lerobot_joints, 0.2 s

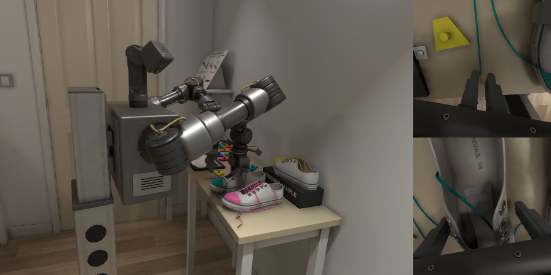R joints 115 -3 -120 100 -55 19 21, 477 -9 40, 0 0 -100, -16 -99 0, 98. L joints 111 19 -110 125 -68 9 169, 417 130 50, 1 0 -100, -44 -90 0, 12. Torso joints 608. Base. Camera -154 -898 507, 45 86 -25, 89 -46 4
{"right_j1.pos": 114.7, "right_j2.pos": -2.7, "right_j3.pos": -120.3, "right_j4.pos": 99.8, "right_j5.pos": -55.1, "right_j6.pos": 19.2, "right_j7.pos": 21.0, "right_grip.pos": 89, "left_j1.pos": 110.9, "left_j2.pos": 18.5, "left_j3.pos": -109.8, "left_j4.pos": 125.2, "left_j5.pos": -68.2, "left_j6.pos": 8.7, "left_j7.pos": 169.1, "left_grip.pos": 11, "t1.pos": 608.2, "forward.pos": 0.0, "left.pos": 0.0, "turn_left.pos": 0.0}

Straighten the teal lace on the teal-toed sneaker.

{"right_j1.pos": 114.7, "right_j2.pos": -2.7, "right_j3.pos": -120.3, "right_j4.pos": 99.7, "right_j5.pos": -55.1, "right_j6.pos": 19.3, "right_j7.pos": 20.9, "right_grip.pos": 100, "left_j1.pos": 110.9, "left_j2.pos": 18.5, "left_j3.pos": -109.8, "left_j4.pos": 125.2, "left_j5.pos": -68.2, "left_j6.pos": 8.6, "left_j7.pos": 169.1, "left_grip.pos": 11, "t1.pos": 608.2, "forward.pos": -0.1, "left.pos": 0.0, "turn_left.pos": 0.0}
